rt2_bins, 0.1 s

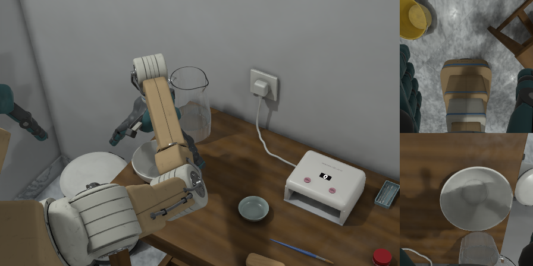R 585 -398 128, -1 0 -100, 71 71 -1, 156, tips 0 -123 161, 43 121 166, 14 121 166, -14 121 166, -43 121 166. L 620 -9 229, -1 0 -100, 0 -100 0, 156, tips 0 97 180, 43 -93 183, 14 -93 183, -14 -93 183, -43 -93 183. Camera -649 -286 1388, 70 -13 -70, -22 -98 -4

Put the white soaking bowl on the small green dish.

0 132 130 124 128 128 128 0 128 128 128 128 128 128 128 128 128 128 128 128 128 128 128 128 128 128 128 128 128 0 128 128 128 128 128 128 128 128 128 128 128 128 128 128 128
